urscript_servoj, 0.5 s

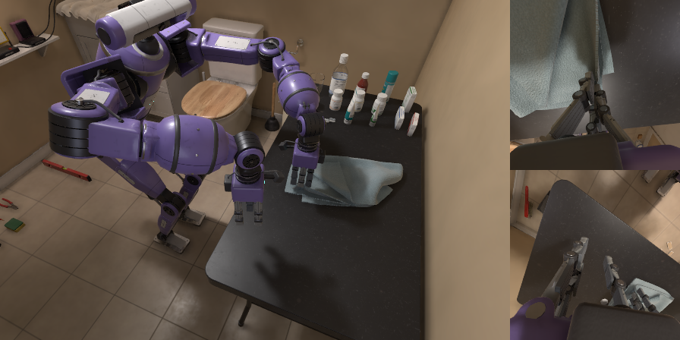R joints 145 84 -119 100 -72 71 17, 611 -290 141, 0 0 -100, -34 94 0, 38. L joints 124 37 -92 66 101 -73 64, 706 -41 52, 1 -7 -100, 18 -98 7, 0. Torso joints 305. Camera 811 -735 833, -26 64 -72, 93 38 0
servoj([2.5311, 1.4657, -2.0806, 1.7371, -1.2494, 1.2338, 0.2887]) # right
rq_move(179) # right
servoj([2.1576, 0.6544, -1.6109, 1.1509, 1.7670, -1.2699, 1.1198]) # left
rq_move(255) # left
set_torso([0.305])

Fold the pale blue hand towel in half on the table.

servoj([2.5327, 1.4664, -2.0798, 1.7365, -1.2491, 1.2359, 0.2881]) # right
servoj([2.2349, 0.7061, -1.6113, 1.1604, 1.8009, -1.3937, 0.9143]) # left
rq_move(250) # left
set_torso([0.304])
